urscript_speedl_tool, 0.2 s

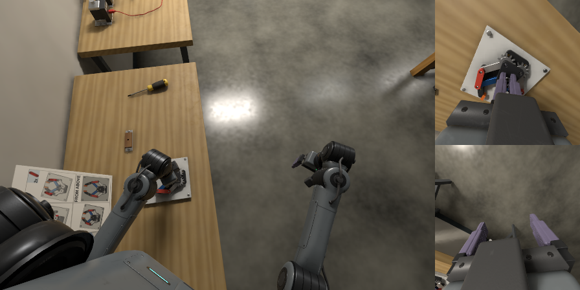R 348 765 172, 0 100 0, 85 0 -53, 94. L -180 783 153, 0 100 0, 50 0 -87, 9. Base. Camera 834, 0 94 34, 100 0 0

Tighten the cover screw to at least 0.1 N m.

speedl(in_tool([0.000, 0.000, 0.000, 0.00, 0.00, 0.00]), a=5) # right
rq_move(0) # right
speedl(in_tool([-0.004, -0.003, 0.001, 0.00, 0.01, 2.11]), a=5) # left
rq_move(255) # left
set_base([0.000, 0.000, 0.00])
